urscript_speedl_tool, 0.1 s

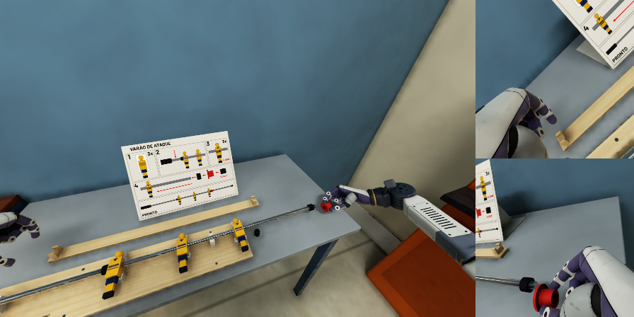R 364 515 412, -77 57 -27, -33 0 94, 10, tips 15 29 124, 15 64 126, 7 44 67, -10 42 59, -21 40 54. L -528 399 194, 0 100 0, 14 0 -99, 32, tips 15 -14 124, 15 -79 125, 6 -43 74, -10 -41 66, -21 -39 60. Base. Camera 573, 0 57 82, 100 0 0

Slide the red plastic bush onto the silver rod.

speedl(in_tool([-0.010, 0.029, 0.009, 0.00, 0.00, 0.00]), a=5) # right
rq_move(255) # right
set_thumb([0.000, 0.000, 0.000]) # right
set_index([0.000, 0.000, 0.000]) # right
set_middle([0.000, 0.000, 0.000]) # right
set_ring([0.000, 0.000, 0.000]) # right
set_little([0.000, 0.000, 0.000]) # right
speedl(in_tool([0.000, 0.000, 0.000, 0.00, 0.00, 0.00]), a=5) # left
rq_move(170) # left
set_thumb([0.000, 0.000, 0.000]) # left
set_index([0.000, 0.000, 0.000]) # left
set_middle([0.000, 0.000, 0.000]) # left
set_ring([0.000, 0.000, 0.000]) # left
set_little([0.000, 0.000, 0.000]) # left
set_base([0.000, 0.000, 0.00])
